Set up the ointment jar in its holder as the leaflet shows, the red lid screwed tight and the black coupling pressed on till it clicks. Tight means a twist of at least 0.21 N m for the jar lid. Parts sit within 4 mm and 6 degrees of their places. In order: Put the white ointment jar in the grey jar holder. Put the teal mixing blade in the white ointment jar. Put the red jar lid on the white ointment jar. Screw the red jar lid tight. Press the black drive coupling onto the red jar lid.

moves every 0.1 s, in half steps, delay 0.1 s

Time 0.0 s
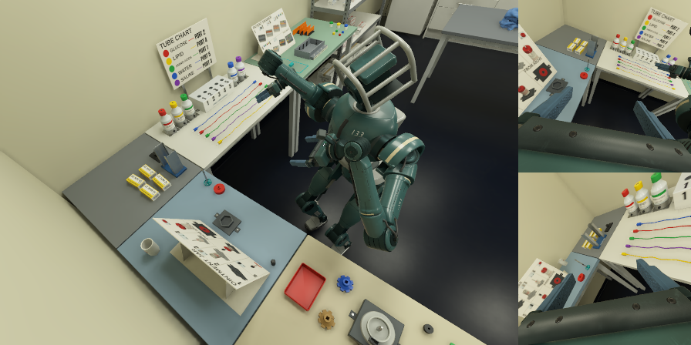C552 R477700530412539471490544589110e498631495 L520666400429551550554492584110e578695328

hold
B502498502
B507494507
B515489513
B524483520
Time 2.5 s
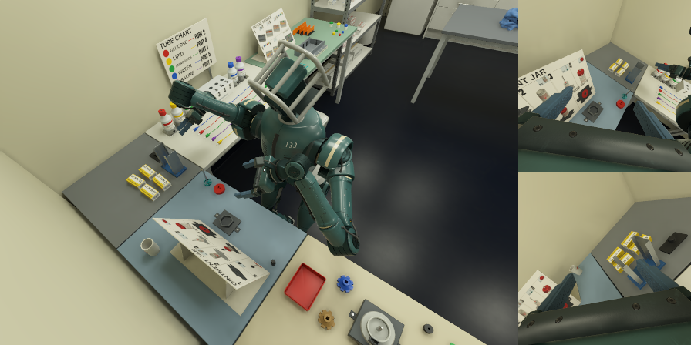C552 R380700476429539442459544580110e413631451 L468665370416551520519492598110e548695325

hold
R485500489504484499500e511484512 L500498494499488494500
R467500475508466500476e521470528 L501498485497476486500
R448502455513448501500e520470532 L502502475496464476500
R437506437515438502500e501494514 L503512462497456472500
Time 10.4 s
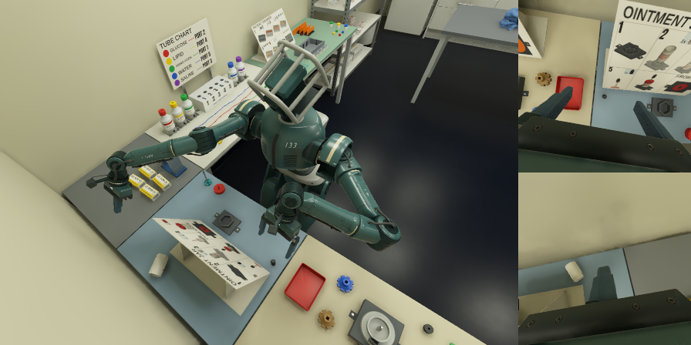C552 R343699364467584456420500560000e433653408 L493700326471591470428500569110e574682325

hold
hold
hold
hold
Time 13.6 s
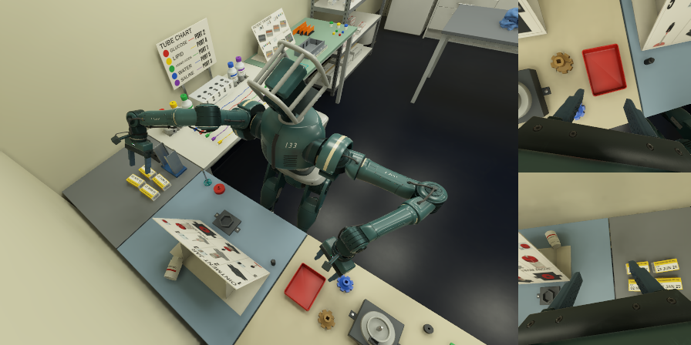C552 R357690412475587458414500550086e441634416 L538730315469595492457493590072e619680353

R559486564503494497500 L613508517508522492500e541468574
R547490548504494499500 L613500517508522492500e534478570
R531492532 L614492519506522492500
R514498515 L613484517506520492500
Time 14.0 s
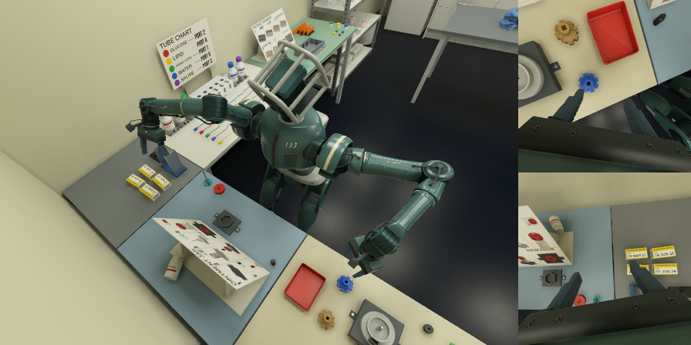C552 R367687424477588458412499547086e448628420 L562731319473596501471490595072e628673369

L613478513506522490500
L611470506508522490500
R500500498 L609464498508522490500
L604456487507522488500
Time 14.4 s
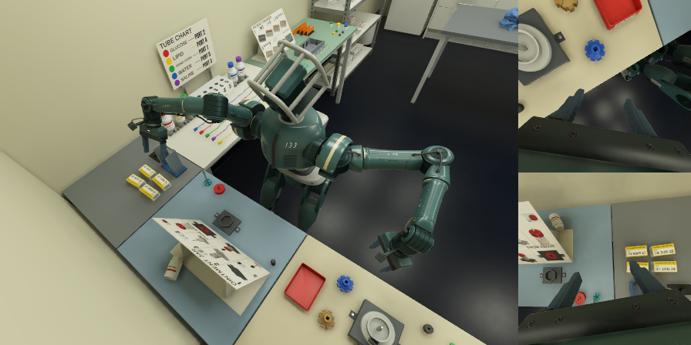C552 R368687425478588459412500547086e449627420 L585726321480597509485487598072e631669381

L597450476505522486500
L587444460505522486500
L573446453505520488500e485494454
L553456456504516491500e481482457
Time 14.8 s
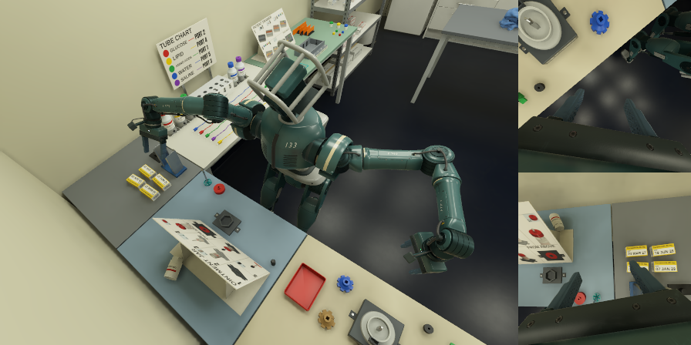C552 R368687425478588459412500547086e449627420 L605715315489598515499485599072e631667380

L534470469502510493500e484480469
L514486482e490486484
L504496493499502496500
hold
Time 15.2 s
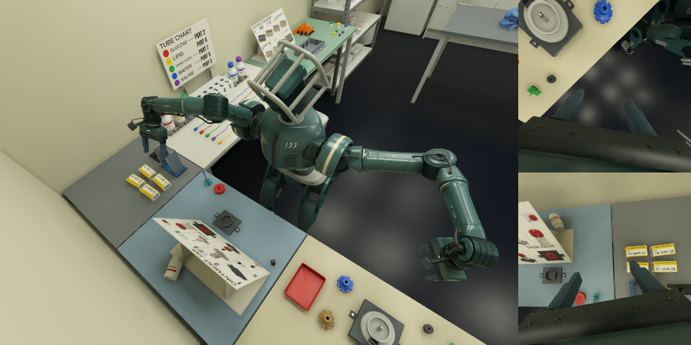C552 R368687425478588459412500547086e449627420 L611709310494598517505483598072e628664374

hold
R500498500
R500490500e499488502 L500492500e500492500
R500476500e499474502 L500476500e500478500
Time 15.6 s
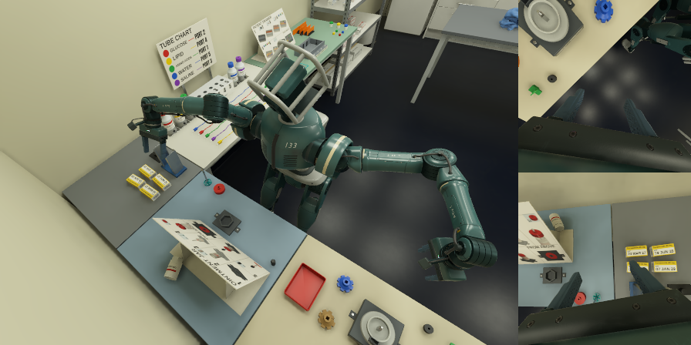C552 R368687425478588459412500547086e449627420 L611709310495598517505483598072e628664373

R500462500e498462500 L500460500e500464500
R500450500e500456500 L500450500e500456498
R500448500e500454502 L500448500e500454498
R500452500e499456502 L500452500e500456498
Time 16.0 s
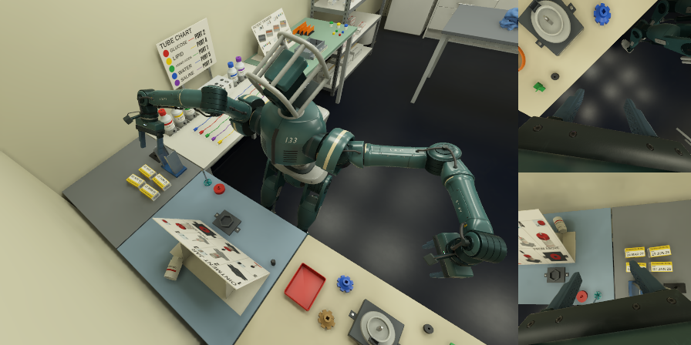C552 R368678425478588459412499547086e449620420 L611700310495598517505483598072e628657373

R500456500e498458500 L500456500e500458500
R500460500e498458500 L500460500e500458500
R500460500e498458500 L498460500e500458500
R502466500e498460499 L500466500e500458500
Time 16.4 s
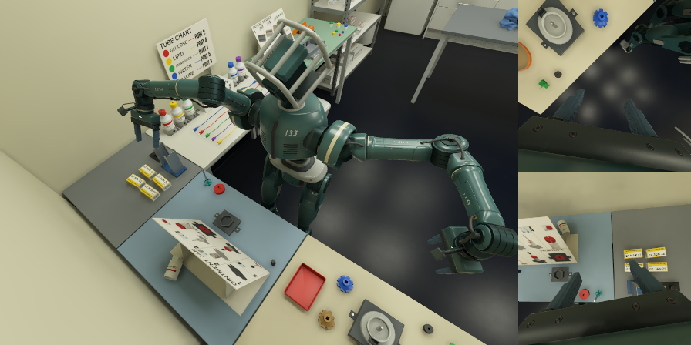C552 R368668425478588459412500547086e449611420 L611691310495598517505483598072e628648373

R500480500e495470497 L500480500e500468500
R500494500
hold
hold
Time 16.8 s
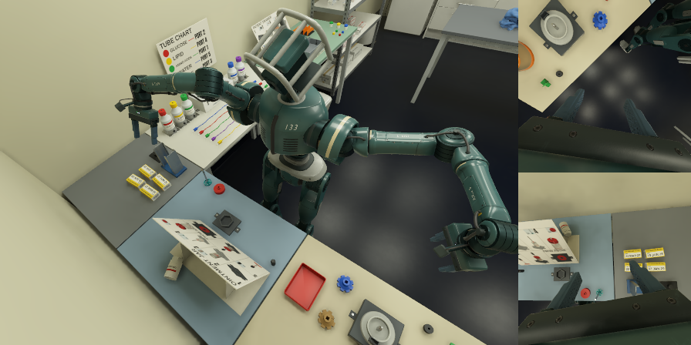C552 R368665425478588459412500547086e449605420 L611687310495598517505483598072e628641373

hold
hold
B500500498
B500499491
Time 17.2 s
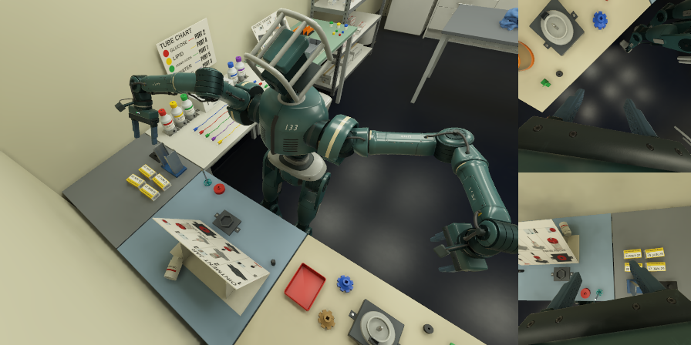C552 R368665425478588459412500547086e449605420 L611687310495598517505483598072e628642374

B501499482
B501498472
B501497463
B501497454
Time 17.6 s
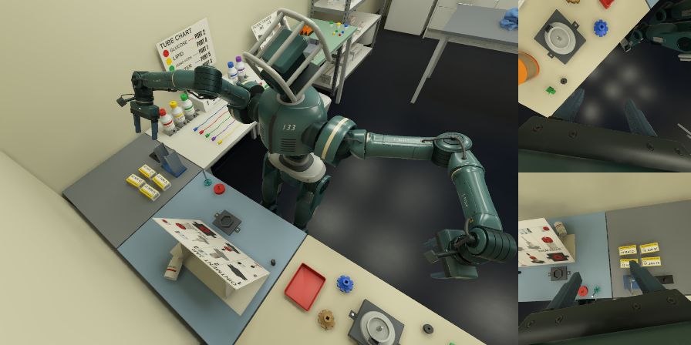C552 R367665434475588460415499552086e447605423 L602687305496598517511483598072e624642369

B502497448
B502496441
B502495434
B502495428
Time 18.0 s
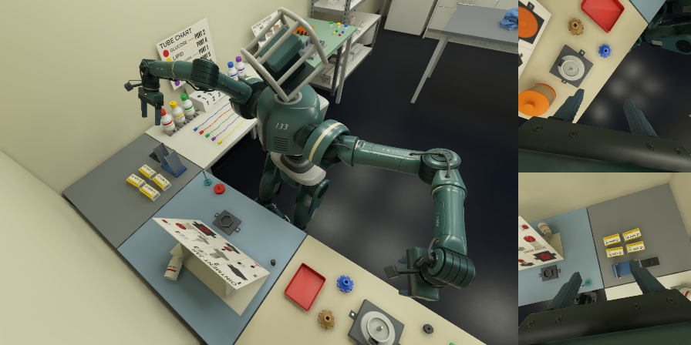C552 R365665459469588465424499565086e443605435 L577687294499598518527483595072e609642354

B503494423
B503494420
B503494418
B502494416
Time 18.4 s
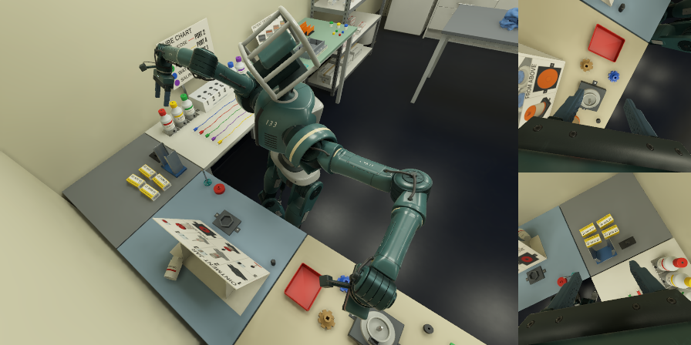C552 R370665495462588472441500581086e440605453 L538687286503598518547483586072e585642338

B502494415
B503494417
B503494418
B503495421
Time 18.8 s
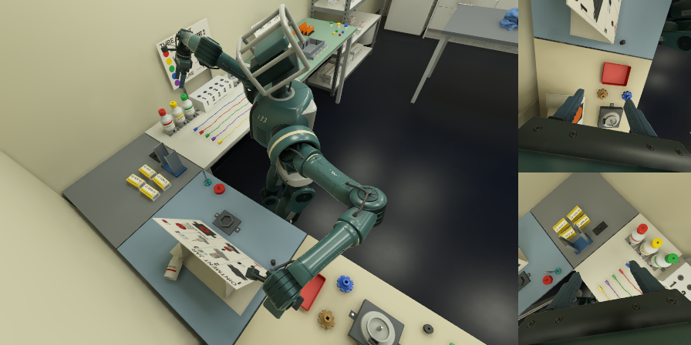C552 R384665531456588483462500593086e442605473 L496687287507598516567483572072e553642326

B502495424
B502495429
B502495435
B502496440
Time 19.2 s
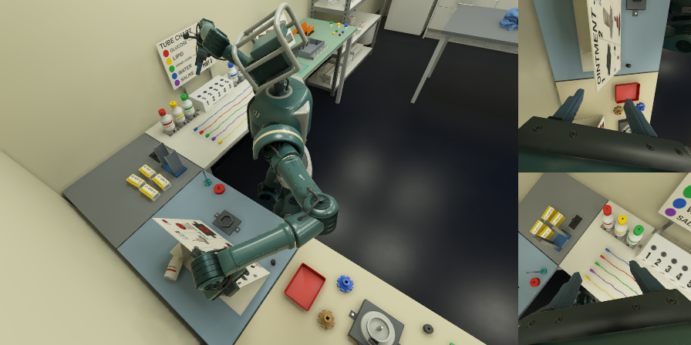C552 R403665559454588492483500599086e447605490 L460687296511598514581483556072e524642322

B502496447
B501497456
B501498465
B501498474
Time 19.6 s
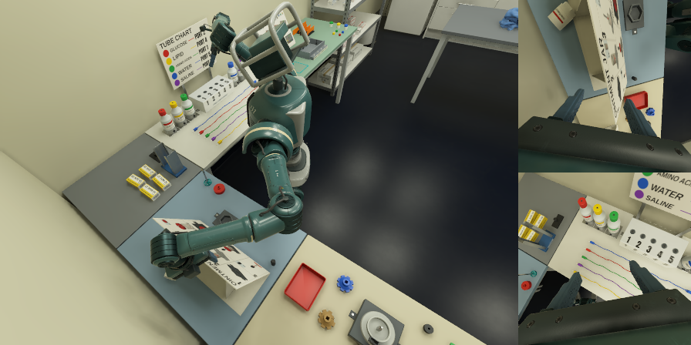C552 R419665575453588499498500600086e453605502 L437687307513598512588483543072e502642324

B501499482
B500499491
B501501492
B502503483
